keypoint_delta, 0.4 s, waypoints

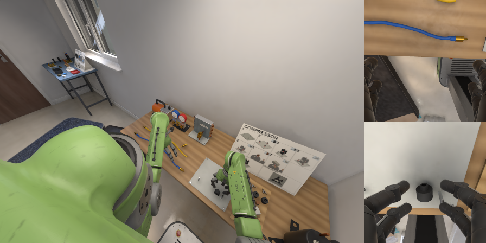R 223 765 247, -8 99 -12, 83 0 -56, 41, tips 19 -29 147, 18 29 147, -18 28 147, -18 -29 147. L -107 644 414, 0 100 0, 79 0 -61, 126, tips 18 74 147, 18 -74 147, -18 -74 147, -18 74 147. Base. Camera 825, 0 69 72, 100 0 0

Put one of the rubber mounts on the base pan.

R497542501499499499501500501t500500500i500500500m500500500r500500500 L500500500 B500500500
